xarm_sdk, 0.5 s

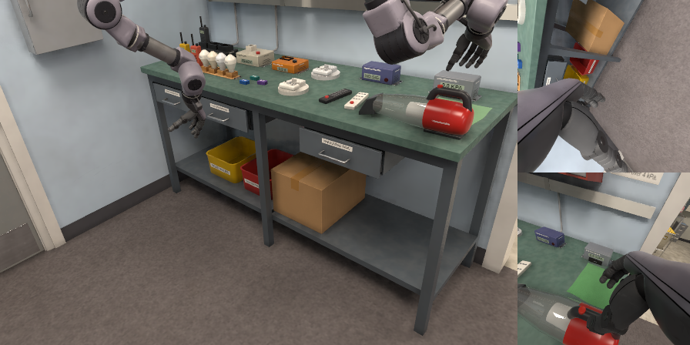R 536 -350 1108, 0 39 -92, 100 0 0, 59, tips 15 10 125, 24 83 125, 5 84 125, -14 84 122, -36 84 110. L -17 327 916, -50 46 -74, -85 -11 51, 96, tips 15 12 123, 26 -105 124, 5 -106 125, -16 -106 122, -40 -102 103. Base. Camera -727 -780 1486, 59 62 -51, 69 -72 -8
right.set_servo_cartesian([536.3, -349.9, 1107.6, -179.8, -23.0, 90.0])
right.set_gripper_position(518)
right.move_thumb(15.3, 10.1, 124.6)
right.move_index(23.8, 83.5, 125.2)
right.move_middle(5.0, 83.7, 125.3)
right.move_ring(-14.1, 84.1, 121.8)
right.move_little(-35.8, 83.8, 109.5)
left.set_servo_cartesian([-16.8, 327.2, 916.1, 145.4, 26.7, -100.0])
left.set_gripper_position(850)
left.move_thumb(15.0, 12.0, 123.1)
left.move_index(25.9, -105.4, 124.4)
left.move_middle(5.0, -106.2, 125.3)
left.move_ring(-16.1, -106.3, 121.7)
left.move_little(-39.7, -102.0, 103.2)
base.move(0.0, 0.0, 0.0)

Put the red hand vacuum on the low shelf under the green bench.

right.set_servo_cartesian([534.7, -335.9, 1036.5, -180.3, -23.1, 90.2])
right.set_gripper_position(411)
right.move_thumb(14.8, 14.8, 124.8)
right.move_index(23.3, 79.0, 125.7)
right.move_middle(5.0, 79.0, 125.1)
right.move_ring(-13.8, 79.6, 121.8)
right.move_little(-35.3, 80.5, 109.5)
left.set_servo_cartesian([-16.9, 327.8, 916.3, 145.4, 26.7, -100.1])
base.move(0.0, -0.1, 0.0)
